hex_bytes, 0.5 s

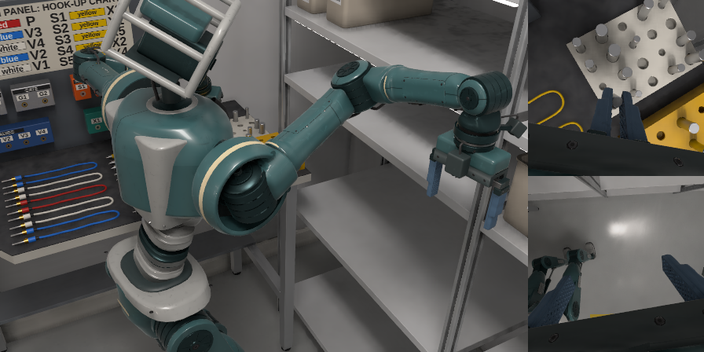R 335 570 795, 0 100 0, 59 0 -81, 110. L -184 820 1659, 12 90 41, 96 0 -28, 11. Base. Camera 936, 0 54 84, 100 1 0

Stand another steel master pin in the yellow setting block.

8008008008008008000004F1CB875D800800800FFF800800800
